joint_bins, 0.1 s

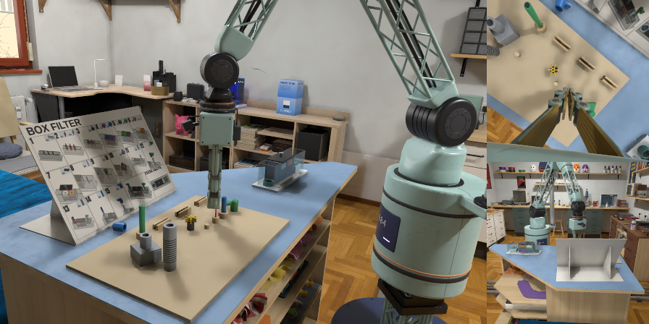R joints -7 35 118 0 27 12, 690 81 73, 0 0 -100, -8 -100 0, 2. Torso joints 31. Base. Camera 751 1013 465, -14 -95 -29, -99 13 6

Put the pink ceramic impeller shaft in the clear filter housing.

128 125 127 128 132 128 0 128 128 128 128
